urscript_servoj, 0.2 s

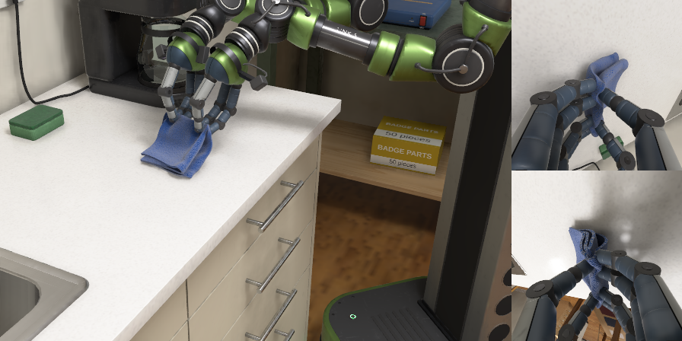R joints -11 11 92 34 -47 151, 642 -27 76, 27 33 -90, -78 -48 -41, 1, tips 0 -12 144, 12 6 145, -12 6 146. L joints -33 11 93 -55 -68 -110, 607 31 78, 42 9 -90, 78 47 41, 1, tips 0 11 145, 12 -9 145, -12 -6 147. Torso joints 735. Camera 882 1086 596, -29 -82 -49, -94 33 2
servoj([-0.1948, 0.1979, 1.6089, 0.5918, -0.8198, 2.6352]) # right
rq_move(253) # right
set_thumb([0.000, -0.012, 0.144]) # right
set_index([0.012, 0.006, 0.145]) # right
set_middle([-0.012, 0.006, 0.146]) # right
servoj([-0.5727, 0.1835, 1.6312, -0.9558, -1.1874, -1.9247]) # left
rq_move(253) # left
set_thumb([0.000, 0.011, 0.145]) # left
set_index([0.012, -0.009, 0.145]) # left
set_middle([-0.012, -0.006, 0.147]) # left
set_torso([0.735])

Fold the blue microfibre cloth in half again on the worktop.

servoj([-0.1698, 0.1195, 1.6180, 0.6791, -0.7572, 2.5300]) # right
rq_move(255) # right
set_thumb([0.000, 0.012, 0.130]) # right
set_index([0.012, -0.011, 0.136]) # right
set_middle([-0.012, -0.015, 0.135]) # right
servoj([-0.6296, 0.1457, 1.5900, -1.0270, -1.1851, -1.8187]) # left
rq_move(255) # left
set_thumb([0.000, -0.017, 0.129]) # left
set_index([0.012, 0.010, 0.136]) # left
set_middle([-0.012, 0.016, 0.135]) # left
